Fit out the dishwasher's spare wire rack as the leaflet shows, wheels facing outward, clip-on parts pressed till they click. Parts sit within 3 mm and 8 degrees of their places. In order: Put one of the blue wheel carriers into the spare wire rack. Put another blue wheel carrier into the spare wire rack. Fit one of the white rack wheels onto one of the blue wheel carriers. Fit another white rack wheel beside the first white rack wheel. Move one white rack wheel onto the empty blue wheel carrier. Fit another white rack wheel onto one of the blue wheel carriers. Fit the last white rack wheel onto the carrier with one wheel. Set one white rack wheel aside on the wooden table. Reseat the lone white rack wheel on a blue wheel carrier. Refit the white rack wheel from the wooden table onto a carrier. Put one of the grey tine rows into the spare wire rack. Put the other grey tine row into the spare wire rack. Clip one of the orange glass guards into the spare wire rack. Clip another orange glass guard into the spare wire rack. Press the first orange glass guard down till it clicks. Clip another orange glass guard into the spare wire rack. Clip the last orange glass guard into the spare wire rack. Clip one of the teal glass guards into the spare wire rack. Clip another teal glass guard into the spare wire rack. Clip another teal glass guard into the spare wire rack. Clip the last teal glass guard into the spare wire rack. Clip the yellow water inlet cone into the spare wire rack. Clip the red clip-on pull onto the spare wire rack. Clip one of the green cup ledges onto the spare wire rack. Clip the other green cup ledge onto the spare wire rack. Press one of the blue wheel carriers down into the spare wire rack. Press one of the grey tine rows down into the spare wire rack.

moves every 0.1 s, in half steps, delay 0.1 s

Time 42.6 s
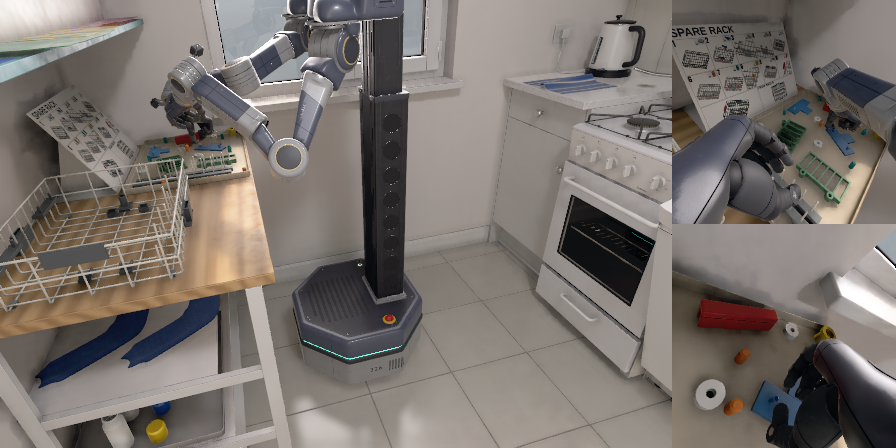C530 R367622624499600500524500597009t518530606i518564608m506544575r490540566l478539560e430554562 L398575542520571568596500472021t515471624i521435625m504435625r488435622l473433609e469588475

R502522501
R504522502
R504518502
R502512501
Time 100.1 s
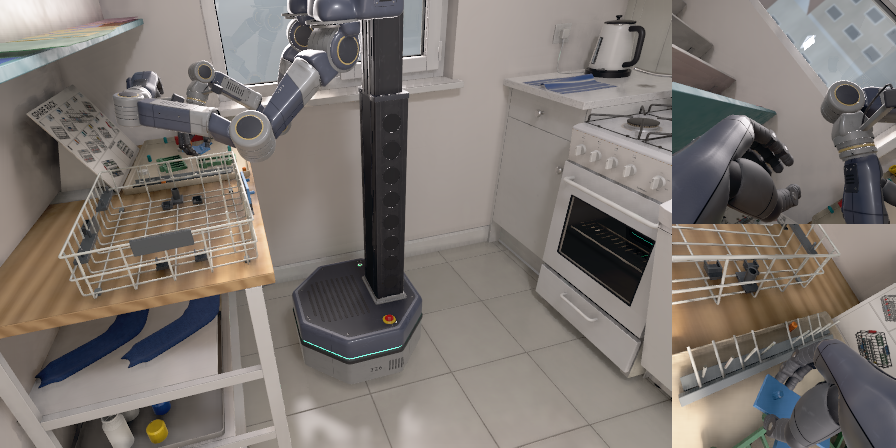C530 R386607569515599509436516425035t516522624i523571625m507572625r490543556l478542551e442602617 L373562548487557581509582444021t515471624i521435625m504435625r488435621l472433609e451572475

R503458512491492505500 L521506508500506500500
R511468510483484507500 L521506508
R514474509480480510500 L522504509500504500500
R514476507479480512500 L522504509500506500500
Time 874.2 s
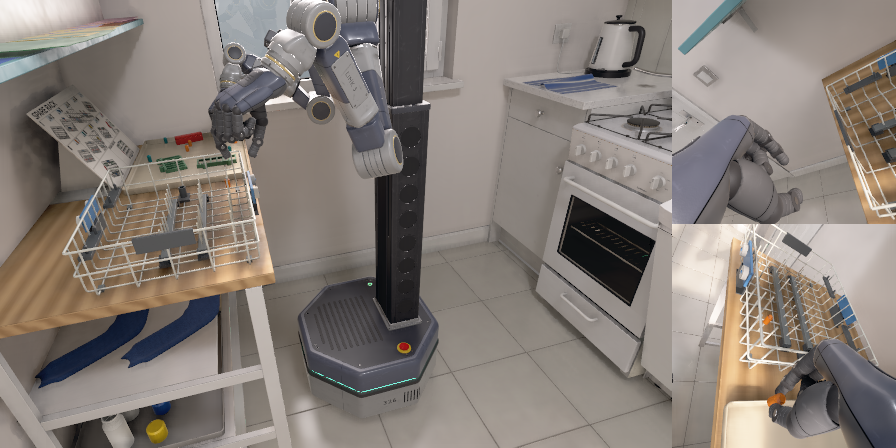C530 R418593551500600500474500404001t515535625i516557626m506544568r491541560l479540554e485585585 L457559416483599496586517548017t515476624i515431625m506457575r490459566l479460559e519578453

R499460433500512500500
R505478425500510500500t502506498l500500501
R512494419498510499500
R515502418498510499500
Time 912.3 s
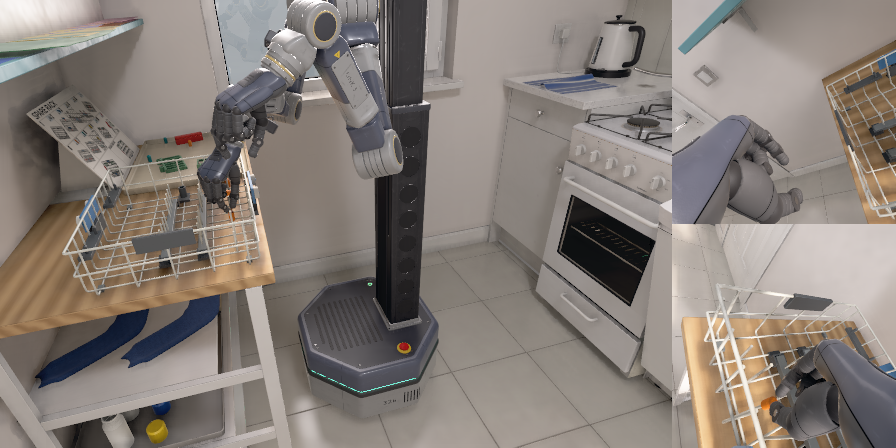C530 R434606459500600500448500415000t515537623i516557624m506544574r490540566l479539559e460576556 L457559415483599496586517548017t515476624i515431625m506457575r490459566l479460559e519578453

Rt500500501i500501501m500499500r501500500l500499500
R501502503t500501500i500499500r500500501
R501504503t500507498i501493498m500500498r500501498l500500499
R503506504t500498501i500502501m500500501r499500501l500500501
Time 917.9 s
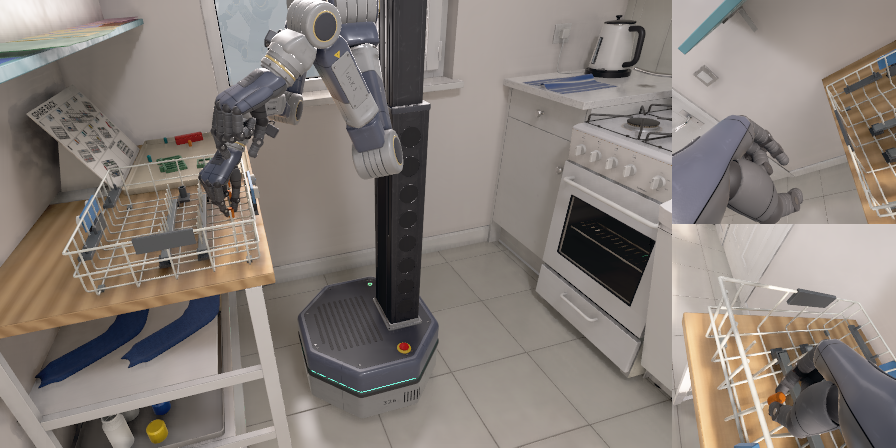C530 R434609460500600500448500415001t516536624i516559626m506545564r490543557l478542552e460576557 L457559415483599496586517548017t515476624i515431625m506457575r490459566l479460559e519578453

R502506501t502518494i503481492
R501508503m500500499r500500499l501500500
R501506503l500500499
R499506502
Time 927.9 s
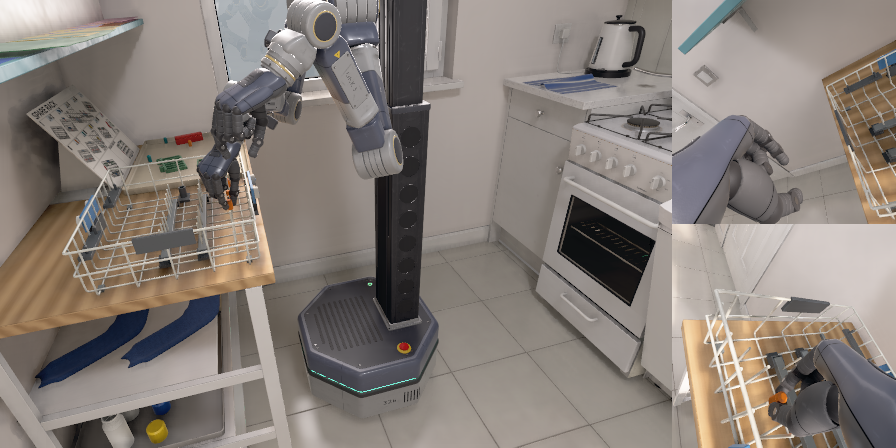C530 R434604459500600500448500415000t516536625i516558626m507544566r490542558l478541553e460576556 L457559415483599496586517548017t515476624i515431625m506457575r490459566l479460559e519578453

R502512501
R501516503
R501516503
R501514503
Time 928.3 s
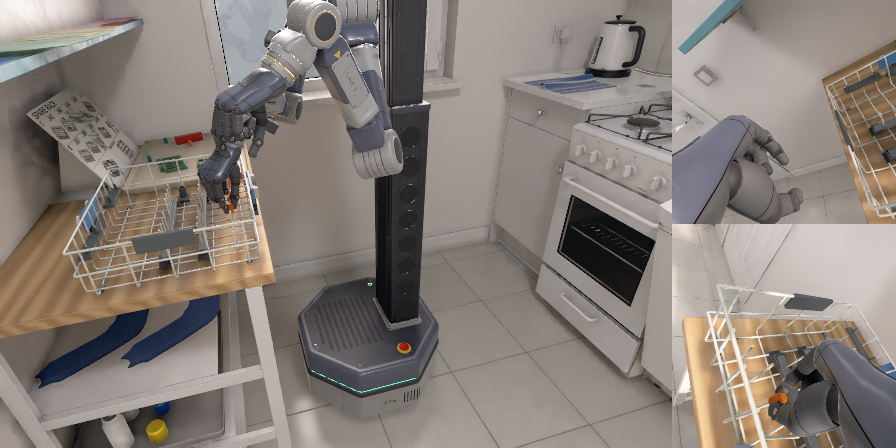C530 R434607459500600500448500415000t516536625i516558626m507544566r490542558l478541553e460576556 L457559415483599496586517548017t515476624i515431625m506457575r490459566l479460559e519578453

R501510503
R501506503t500507498r500500501l501499501
R501506503
hold
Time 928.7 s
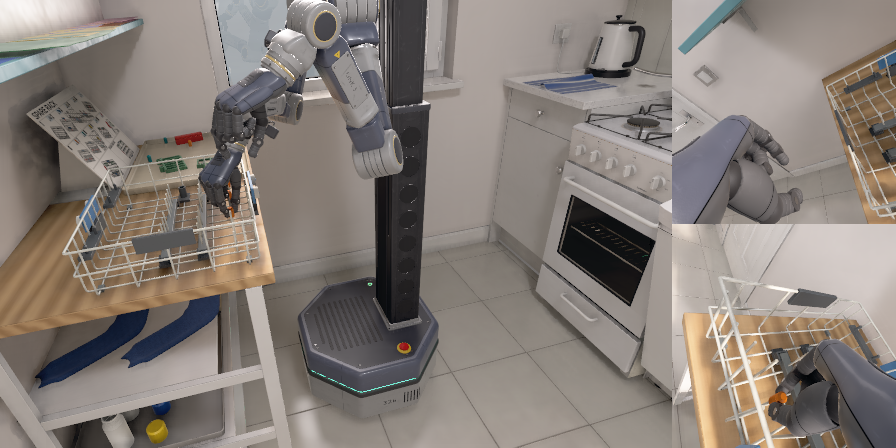C530 R434609459500600500448500415001t515536625i516558626m507544566r490542559l478541553e460576557 L457559415483599496586517548017t515476624i515431625m506457575r490459566l479460559e519578453

R501500503
hold
hold
R501502503t501512496i502487495
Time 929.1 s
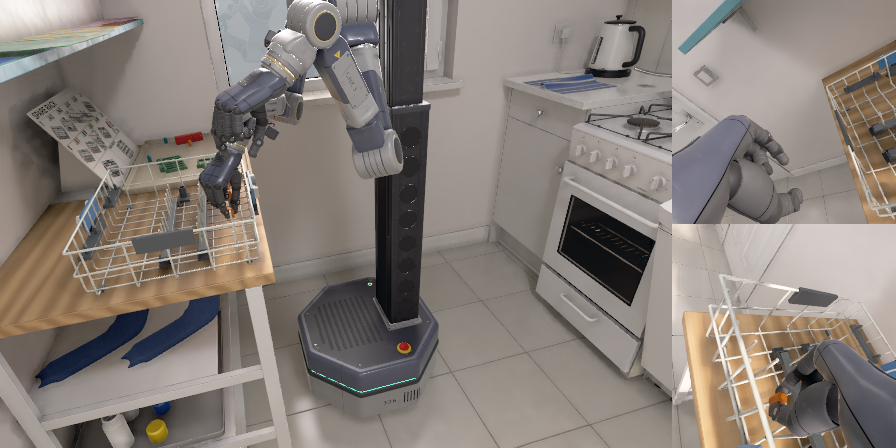C530 R434610459500600500448500415001t515536625i516558626m507544566r490542559l479540554e460576557 L457559415483599496586517548017t515476624i515431625m506457575r490459566l479460559e519578453

R501504503t502518493i504481492r500500499l500501499
R501506503t502520492i504479491m500501499r500501498
R501506503i503480492m500501498l500501498
R501506503r500501498
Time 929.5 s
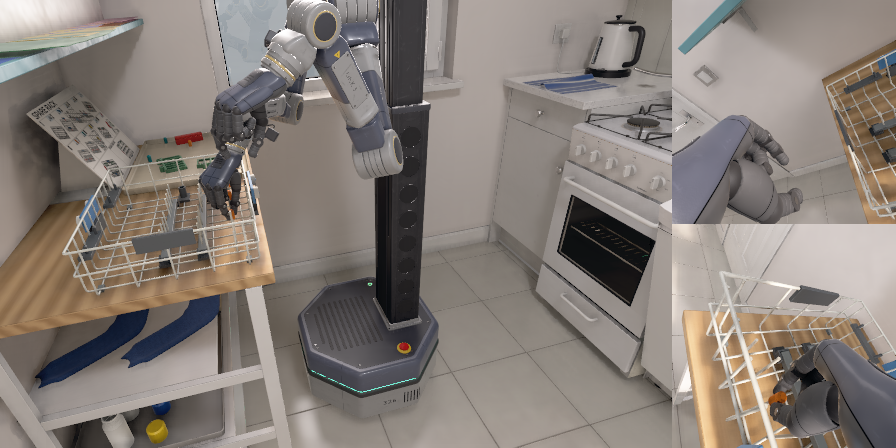C530 R433611459500600500448500415000t513537624i520557626m507545565r490543558l478541553e461577557 L457559415483599496586517548017t515476624i515431625m506457575r490459566l479460559e519578453

R501504503t506518493m500500498
R503506504
R503510504t508518494i498480491
R501514503
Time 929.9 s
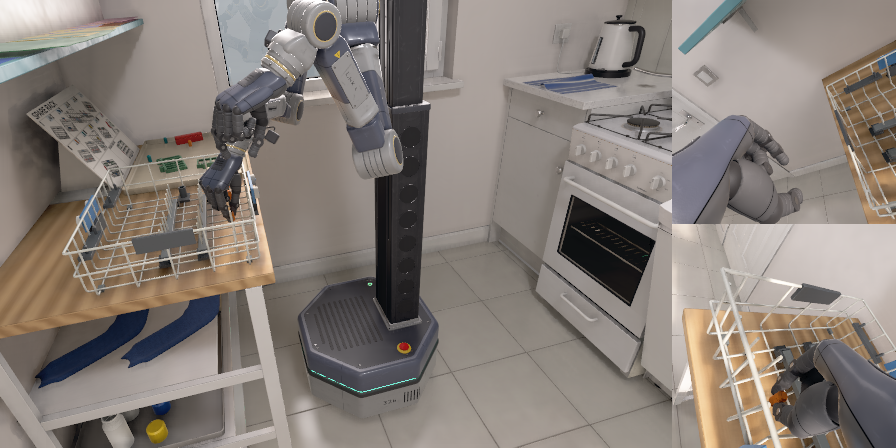C530 R433612459500600500448500415000t512538624i522556626m507545563r490543556l478542551e461577558 L457559415483599496586517548017t515476624i515431625m506457575r490459566l479460559e519578453

R502516501t510518494i497480491
R504516502t511518493i495481490
hold
Rt516520493i501484493r500500499
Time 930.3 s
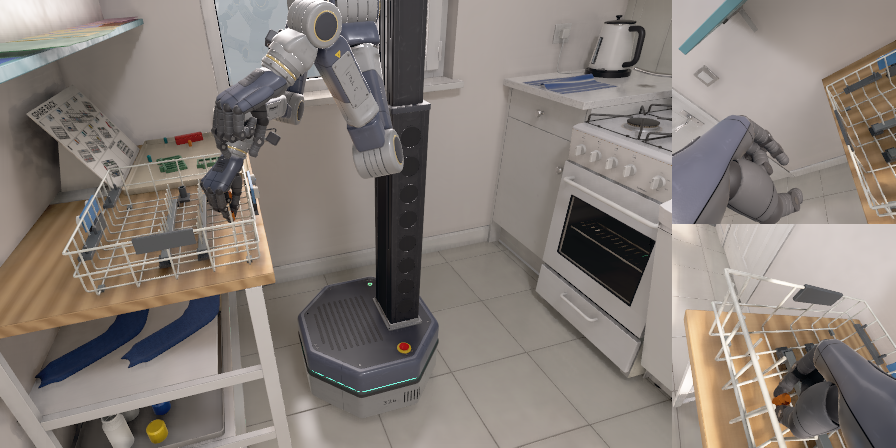C530 R434613458500600499448499414000t508536624i516554625m507545563r490543556l478542551e461577557 L457559415483598496586517548017t515476624i515431625m506457575r490459566l479460559e519578453

Ri502489496
hold
hold
R498506504
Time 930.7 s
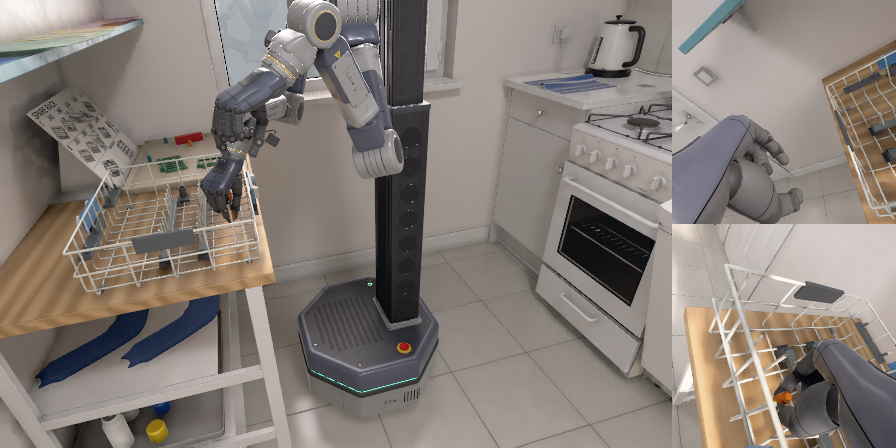C530 R434614459500600500448500414000t512536624i517554625m507545563r490543556l478542551e461577558 L457559416483599496586517548017t515476624i515431625m506457575r490459566l479460559e519578453

R498502504i502486494
R500500504
hold
hold
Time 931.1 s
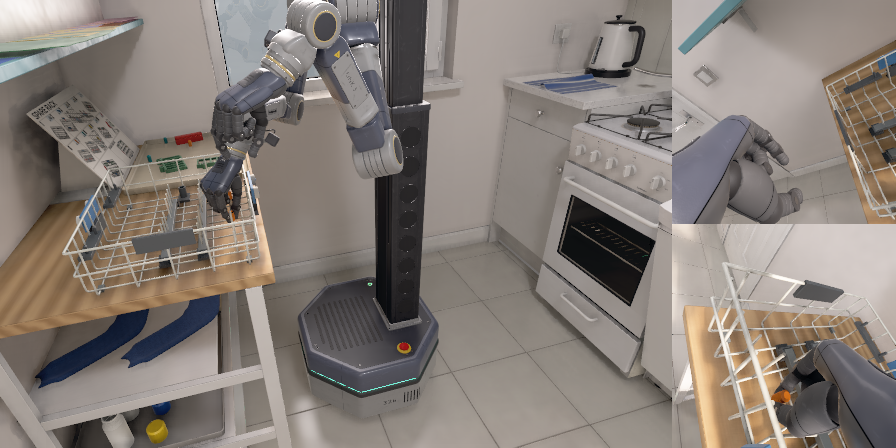C530 R433614459500600500448500415000t516536624i516555625m507545563r490543556l478542551e461577558 L457559415483599496586517548017t515476624i515431625m506457575r490459566l479460559e519578453

hold
Rt505516495i502489496
Rt502512496i501492497
Rt501509497i501493498
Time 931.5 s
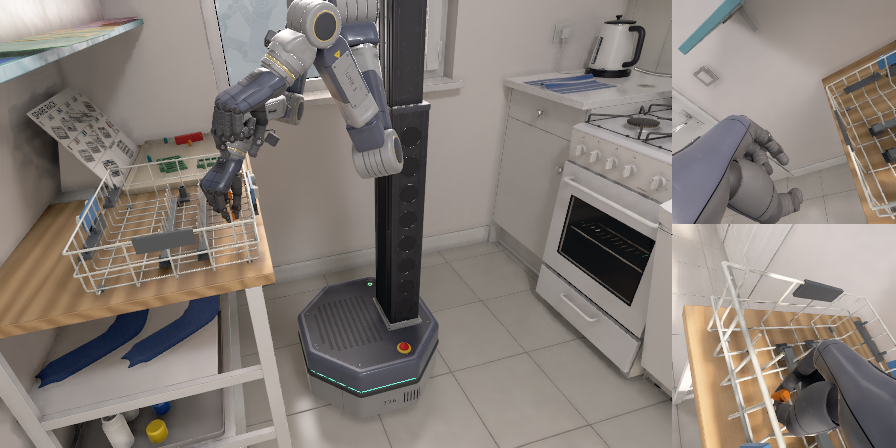C530 R433614460500600500448500415000t518537625i516555625m507545563r490543556l478542551e461577558 L457559416483599496586517548017t515476624i515431625m506457575r490459566l479460559e519578453

Rt500508498i501495498
Rt500507498i501495498m500500501r500500501
Rt500506498i501496498m500500502r500499502l501500501
Rt500505498i500497499m500499503r500499503l501499502
Rm499499503l500499503
R502500501t500505499m499499503r500499502
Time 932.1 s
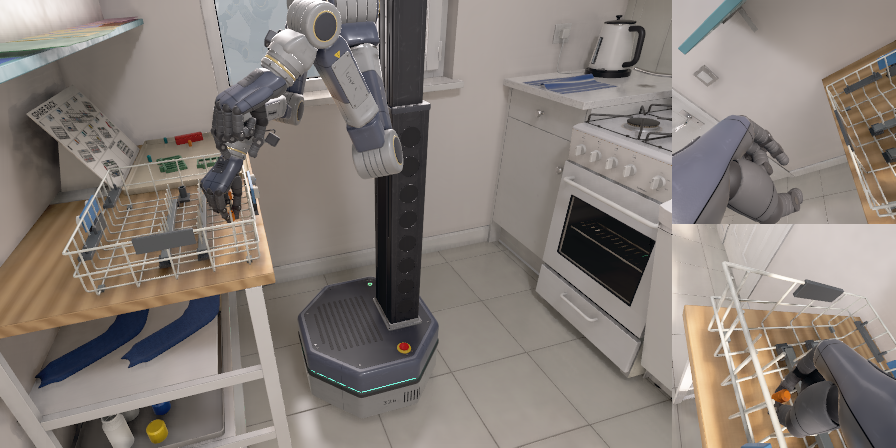C530 R433614460500600500448500415000t517536624i516556625m507545565r490542558l479541552e461577558 L457559415483599496586517548017t515476624i515431625m506457575r490459566l479460559e519578453

R502498501t500504499r500499502
R502494501i500497499m500500502l501500501
Rm500500502r500500502l501499501
hold
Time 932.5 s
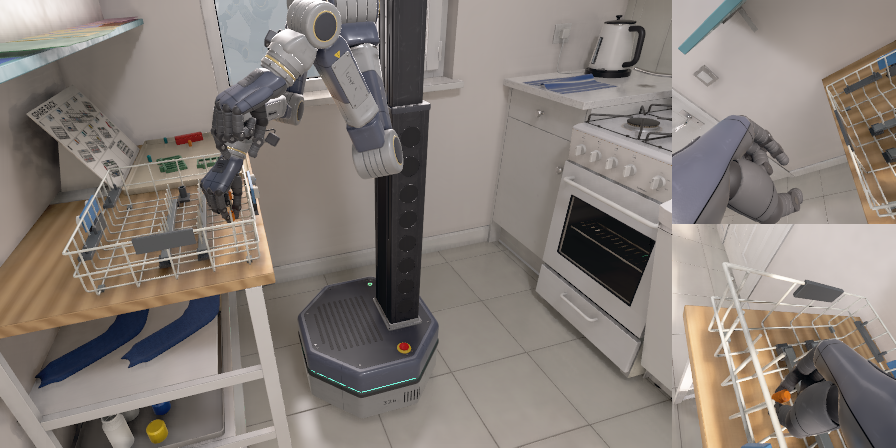C530 R434613460500600500448500415000t516536624i516556625m506544568r490541560l478540555e461577558 L457559415483599496586517548017t515476624i515431625m506457575r490459566l479460559e519578453

Rt500504499l500500501
hold
Rt500503499i500498499
R502498501t500501500i500499500
Rt500499500i500501500
Rt500498500i500502500
R504494502t500497500i499504500
R503490504t500496500i499505500
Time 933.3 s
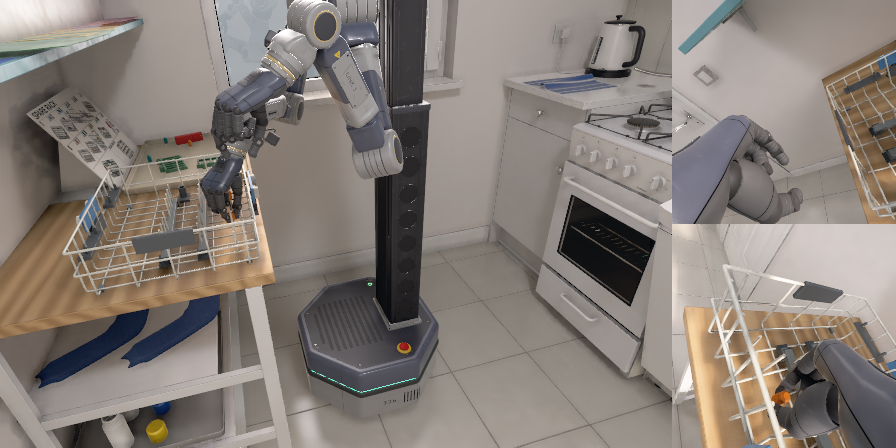C530 R434613459500600500448500415002t516534625i516557625m506544569r490541562l479540556e461577558 L457559415483599496586517548017t515476624i515431625m506457575r490459566l479460559e519578453

R501488503i499505500m500500502r500500502l500499501
Rl500499502
Rm500499503r500499503l500499502
Rm500500502r500500502l500500502
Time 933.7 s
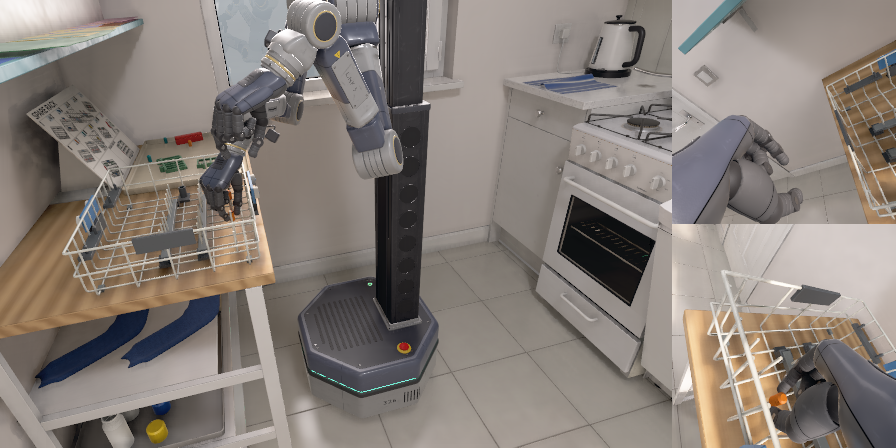C530 R434611459500600500448500415007t516530625i515562625m506544571r490541564l479539557e461577557 L457559415483599496586517548017t515476624i515431625m506457575r490459566l479460559e519578453

Rt499507500i500496500m500500503r500499502l500500502
Rt499506500
Rt500506499i501495500m500500501
Rt500502499i501495500
Rt500504499i500497499m500500499r500500499l501500499
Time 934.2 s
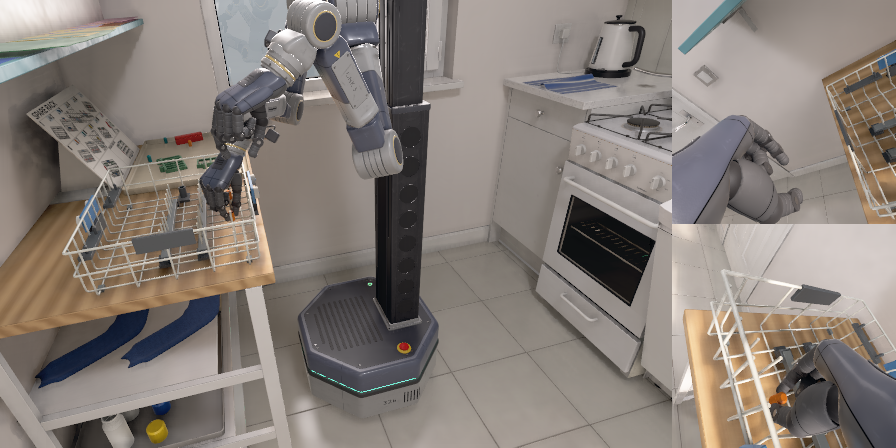C530 R434611459500600500448500415001t515535625i516560626m506543574r490540566l478539560e461577557 L457559415483599496586517548017t515476624i515431625m506457575r490459566l479460559e519578453

Rm500500498r500501498l501500498
Rm500500497
Rm500500497r500501498l500501498
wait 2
R501496503
R501494503
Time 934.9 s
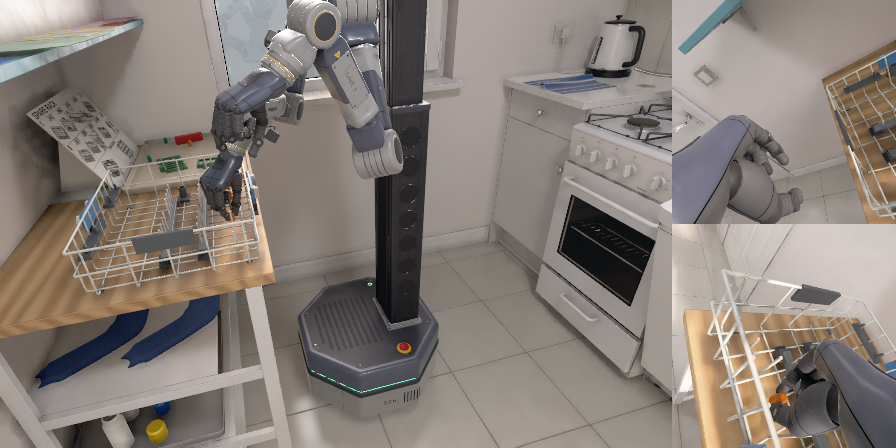C530 R434612459500600500448500415001t515535625i516559625m506544571r490541563l479540557e461577557 L457559415483599496586517548017t515476624i515431625m506457575r490459566l479460559e519578453

R501494503
hold
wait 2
R501494503
R501492503
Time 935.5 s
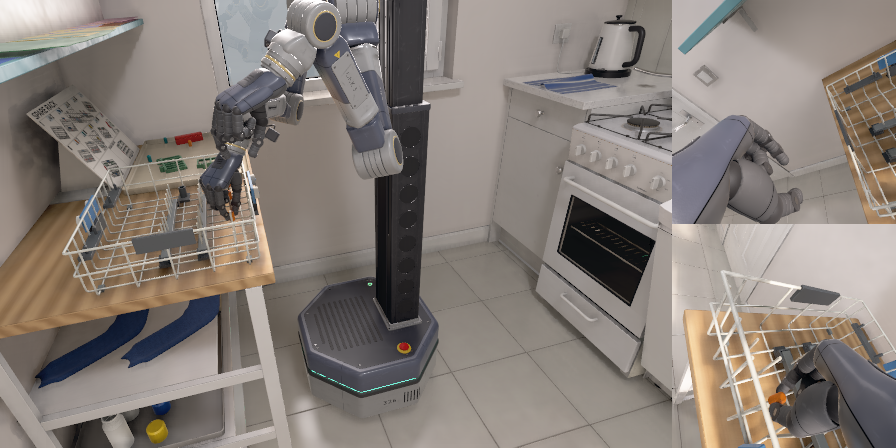C530 R434611459500600500448500415001t515535625i516560626m506544571r490541563l479540557e461577557 L457559415483599496586517548017t515476624i515431625m506457575r490459566l479460559e519578453

R501492503
hold
hold
hold
R502498501t500502500i500498500
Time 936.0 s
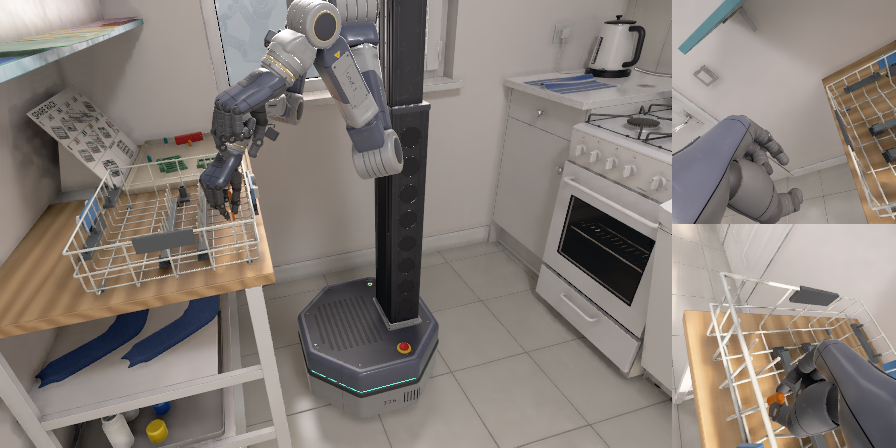C530 R434610459500600500448500415001t515535625i516560626m506544571r490541563l479540557e461577557 L457559415483599496586517548017t515476624i515431625m506457575r490459566l479460559e519578453

R502500501t500501500i500499500
R502496501t500499500i500502500
R502492501t500497500i500503500
R502492501t500496500i499504500
Rt500493500i499506500m500500501r500500501l500500501
Rt500495499m500500502r500500502
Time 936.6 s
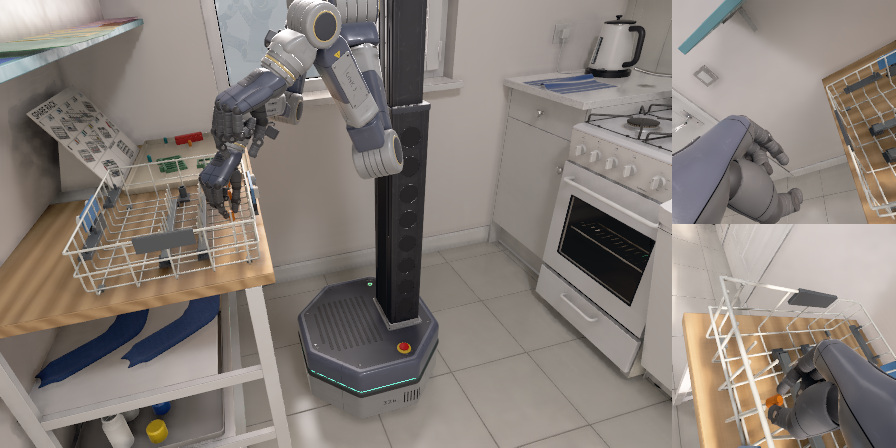C530 R434609459500600500448500415006t515532625i515562626m506544571r490541563l479540557e460576557 L457559415483599496586517548017t515476624i515431625m506457575r490459566l479460559e519578453

Ri500502499m500500502l500500502
Rm500500502
R501494503r500499501l500499501
R501476503l500499501
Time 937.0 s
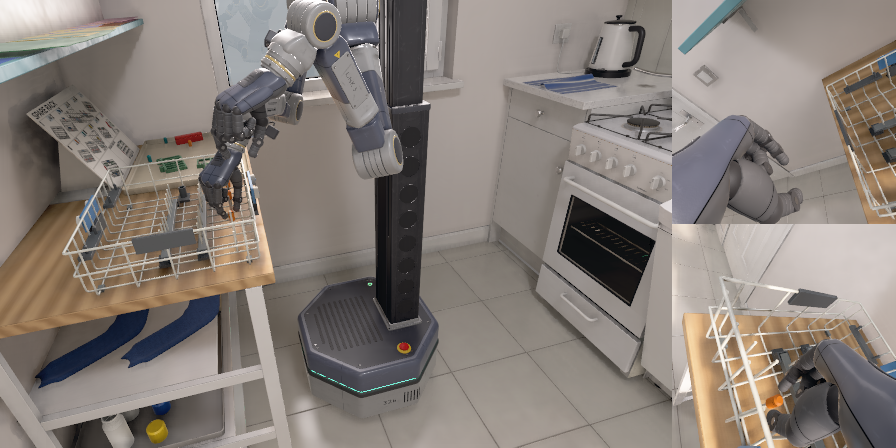C530 R434609459500600500448500415012t515527624i515566625m506544573r490541565l479540559e460576557 L457559415483599496586517548017t515476624i515431625m506457575r490459566l479460559e519578453

R500452504
R496428513500504500500
R488416530500510500500
R478432554500512500500
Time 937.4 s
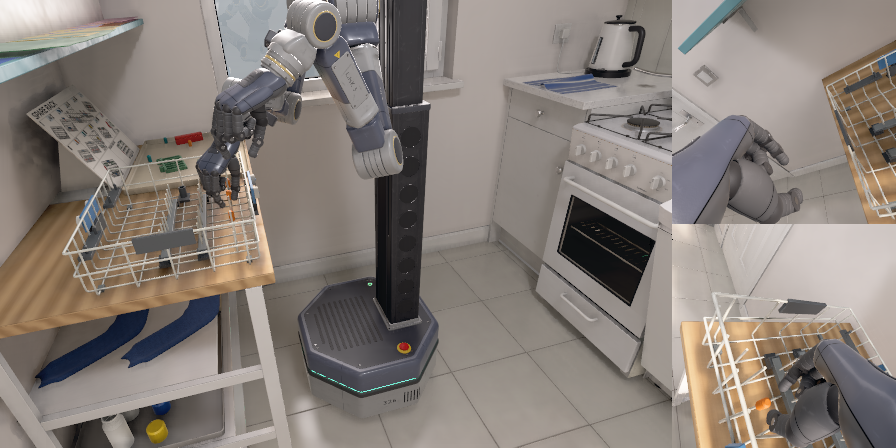C530 R433600460500600500447500415012t515527624i515566625m506544574r490540566l479539559e459575555 L457559415483599496586517548017t515476624i515431625m506457575r490459566l479460559e519578453

R472460577500514500500i500501500
R466482593502514501500
R465494601502514501500t500499500
R464500603500514500500
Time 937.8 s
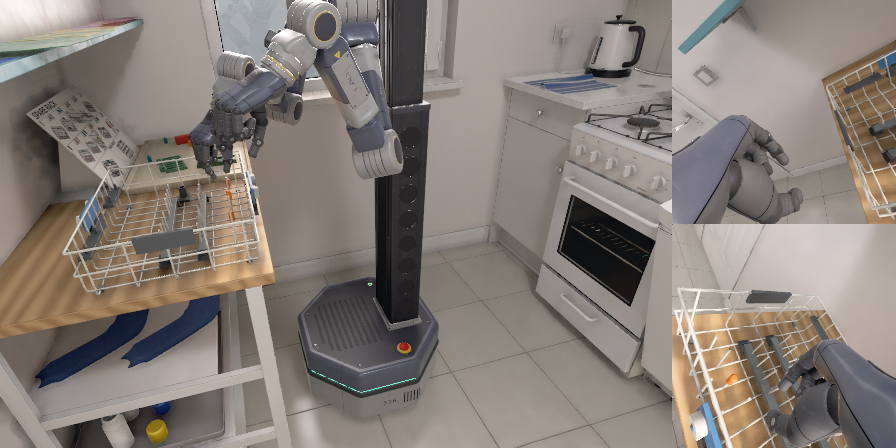C530 R427590475500600500439500421012t515527624i515566625m506544574r490540566l479539559e460578561 L457559415483599496586517548017t515476624i515431625m506457575r490459566l479460559e519578453

R467502602501514498500i500501500
R466500603503516499500
R466498603502516501500
R466496603500514500500
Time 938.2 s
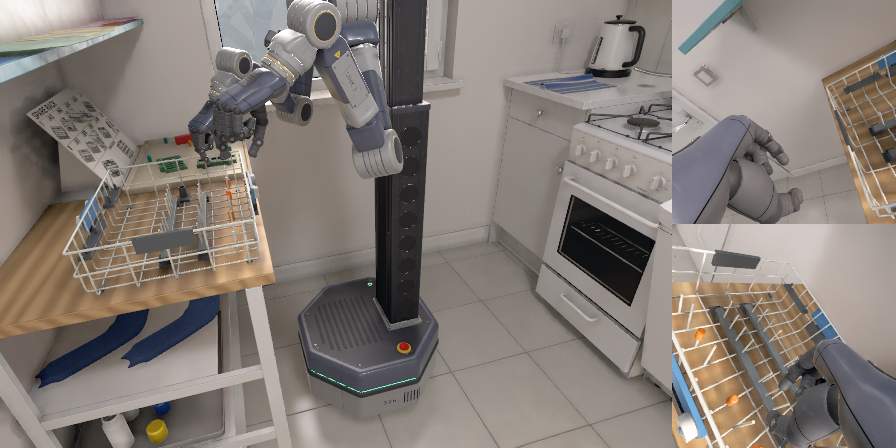C530 R419590497500600500430500428014t515526624i515567625m506544574r490540566l479539559e466583573 L457559415483599496586517548017t515476624i515431625m506457575r490459566l479460559e519578453

R467496602500514500500t501499500i500501500
R465496601502514501500
R466496599502514501500t500499500
R461500599500514500500
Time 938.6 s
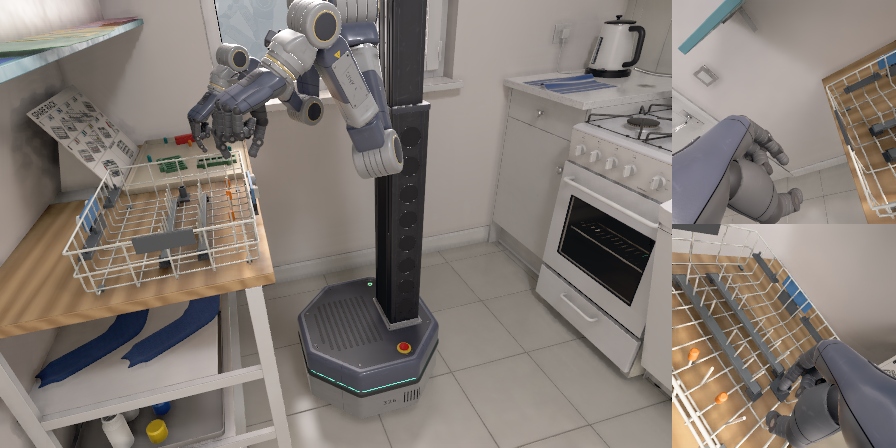C530 R411589519500600500423500436015t515526624i515568625m506544574r490540566l479539559e474585581 L457559415483599496586517548017t515476624i515431625m506457575r490459566l479460559e519578453

R458504597500514500500
R454506596503516499500
R452506595502516501500
R452506595500514500500
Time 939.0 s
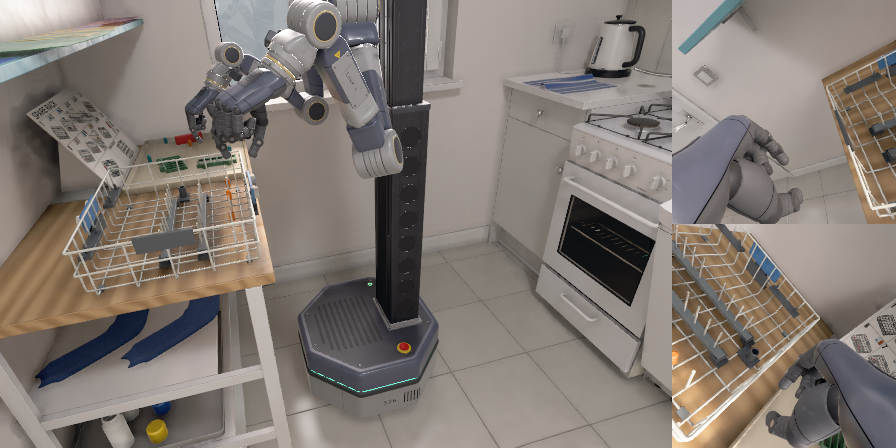C530 R402590540500600500416500445015t515525624i515568625m506544574r490540566l479539559e477585583 L457559415483599496586517548017t515476624i515431625m506457575r490459566l479460559e519578453

R454508596500514500500
R453508597500514500500
R452508599500514500500
R453508597502516501500
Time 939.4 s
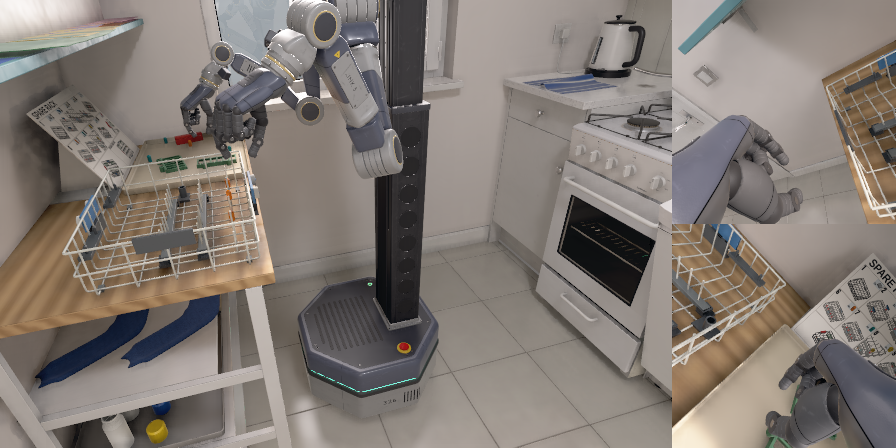C530 R392591560500600500411500455015t515525624i515568625m506544574r490540566l479539559e475585583 L457559415483599496586517548017t515476624i515431625m506457575r490459566l479460559e519578453

R454508596502516501500
R455506594500514500500
R456504592500514500500
R455504594502514501500
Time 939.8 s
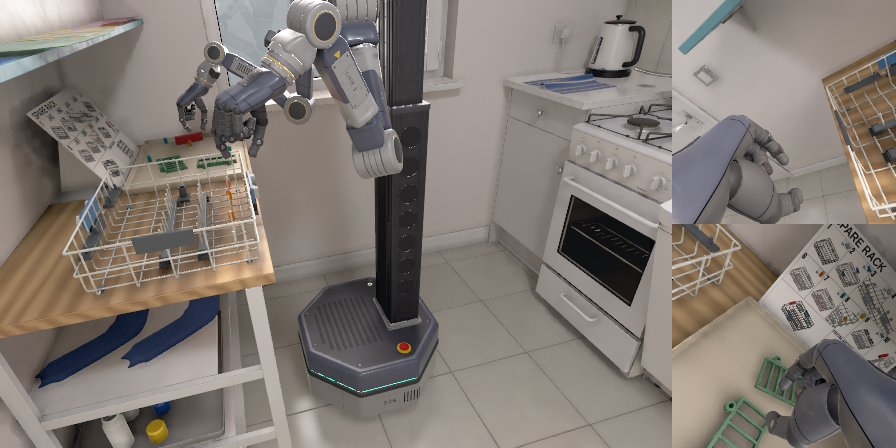C530 R381593581501600500406500465015t515525624i515568625m506544574r490540566l479539559e467584583 L457559416483599496586517548017t515476624i515431625m506457575r490459566l479460559e519578453

R454506596501516503500
R454504596501516503500
R454502596502514501500
R452514595500514500500
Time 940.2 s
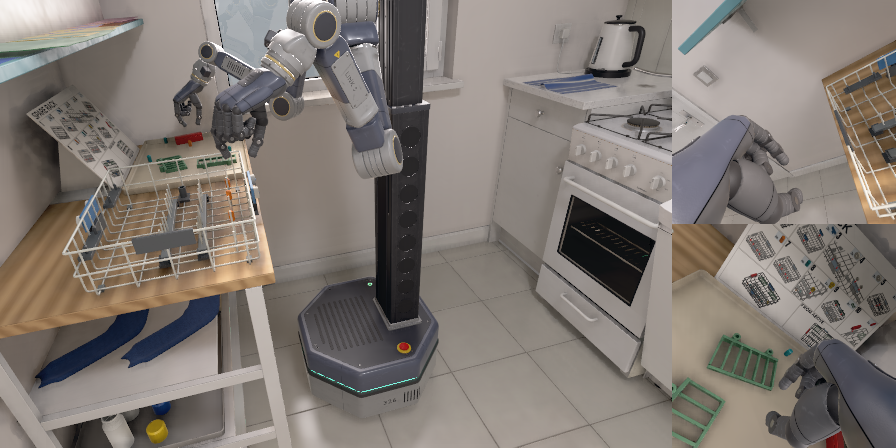C530 R371595602500600500403500475015t515525624i515568625m506544574r490540566l479539559e457581586 L457559416483598496586517548017t515476624i515431625m506457575r490459566l479460559e519578453

R451526592500516500500
R452532590502516501500
R457534584501514503500
R463544571501512503500
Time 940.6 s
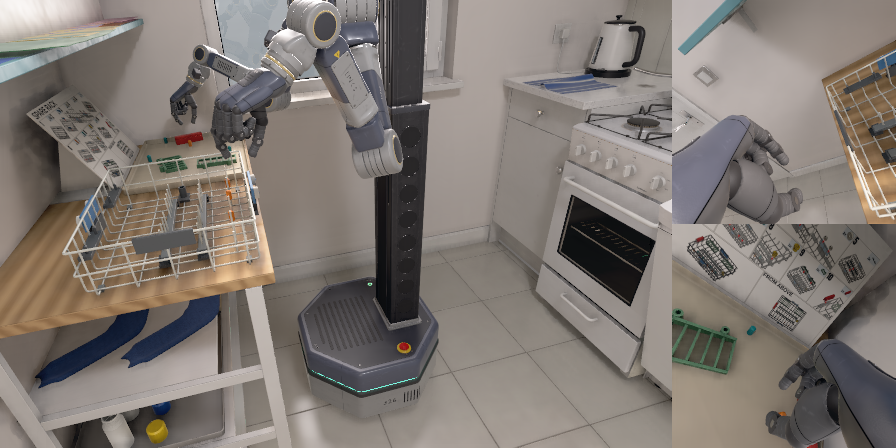C530 R360600622501600500401501486015t515525624i515568625m506544574r490540566l479539559e446575592 L457559416483598496586517548017t515476624i515431625m506457575r490459566l479460559e519578453

R471552555502510501500
R485556531502506501500
R498552508
R504532497
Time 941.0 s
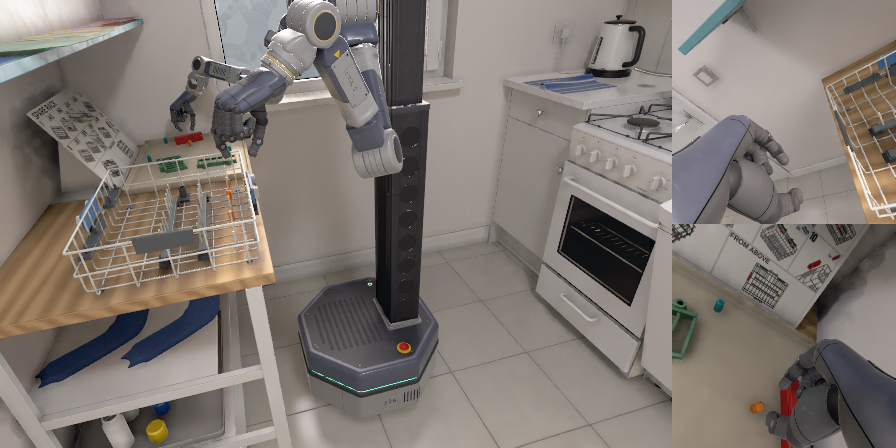C530 R353610634501600500400501493015t515525624i515568625m506544574r490540566l479539559e441572597 L457559416483599496586517548017t515476624i515431625m506457575r490459566l479460559e519578453

hold
hold
hold
hold
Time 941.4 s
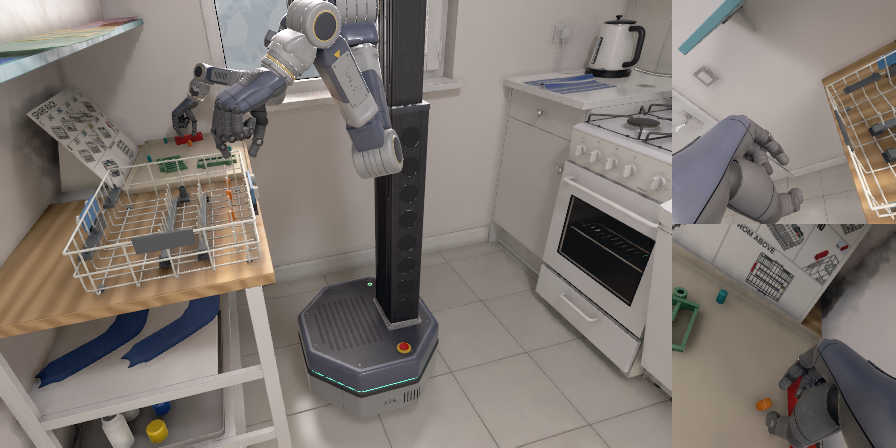C530 R353615634500600500400500493015t515525624i515568625m506544574r490540566l479539559e442572596 L457559416483599496586517548017t515476624i515431625m506457575r490459566l479460559e519578453

hold
R501498498
hold
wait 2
R502508501
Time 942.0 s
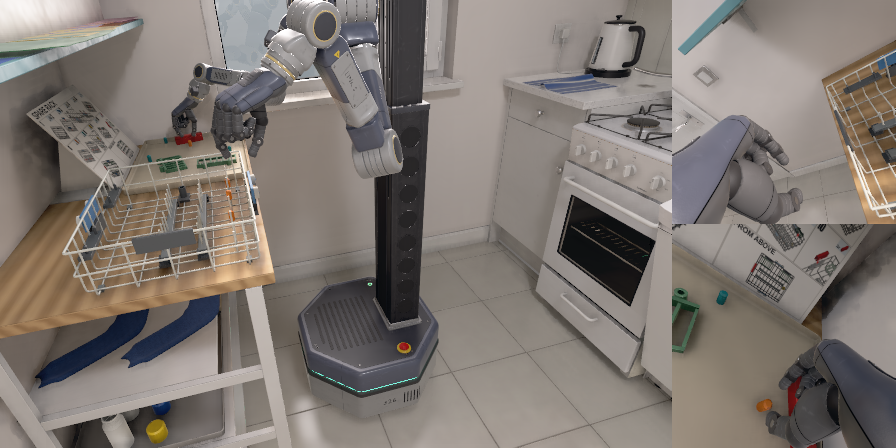C530 R353615634500600500400500493015t515525624i515568625m506544574r490540566l479539559e442573596 L457559416483599496586517548017t515476624i515431625m506457575r490459566l479460559e519578453

R502520501
R504528502
R504530500
R504522500
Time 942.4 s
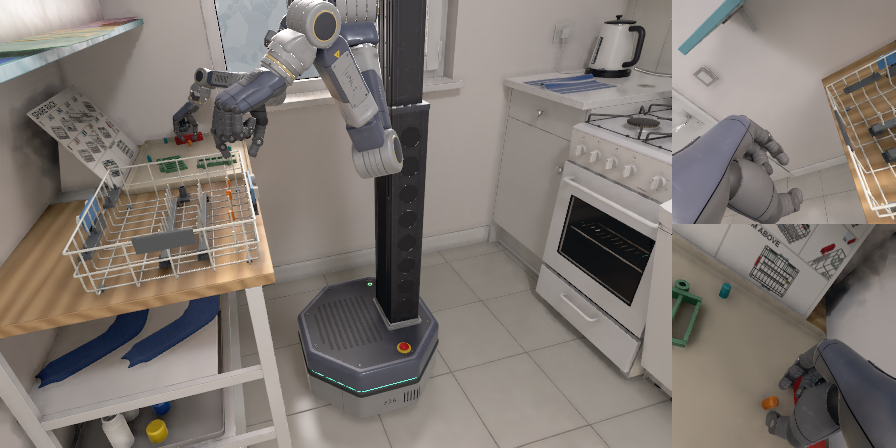C530 R353619634500600500400500493015t515525624i515568625m506544574r490540566l479539559e443573596 L457559416483599496586517548017t515476624i515431625m506457575r490459566l479460559e519578453

R503514499
R502506501
hold
hold
